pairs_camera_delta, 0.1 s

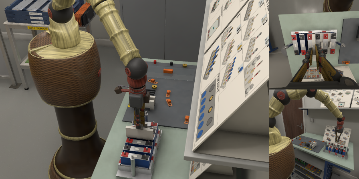R 19 144 1408, 4 80 60, 22 -59 78, 9. Base. Camera 1136, -4 -80 -59

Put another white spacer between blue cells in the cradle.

position x=+1 y=+14 z=+12 grip=-9
